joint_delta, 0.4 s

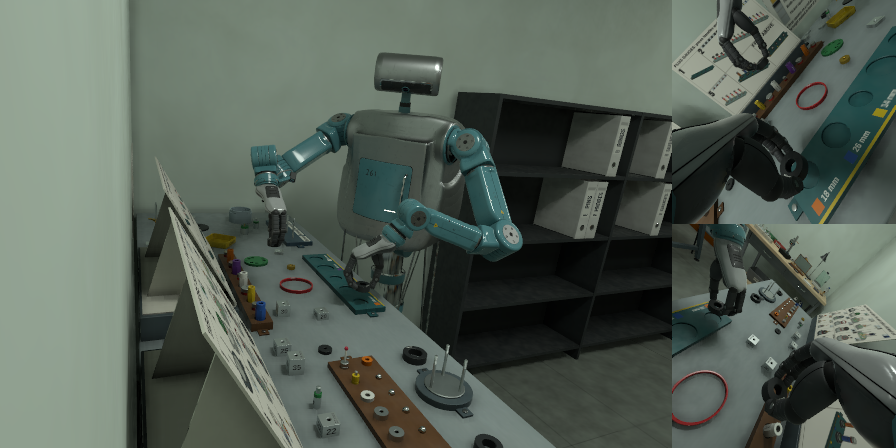R joints 59 16 -45 79 58 -76 -17, 555 -49 153, 0 0 -100, 53 85 0, 28, tips 15 23 124, 24 67 125, 6 66 125. L joints 25 36 -30 112 47 -72 -5, 443 170 68, 0 0 -100, -72 70 0, 32, tips 14 -21 124, 23 -69 125, 7 -68 125. Torso joints 399. Base. Camera 1375 740 514, -78 -57 -26, -61 79 10

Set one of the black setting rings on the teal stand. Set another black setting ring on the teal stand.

R500500500500500500500485t502517496i499491497m500493498 L489496495487492520491485t501483496i499510497m500507498 B500500500
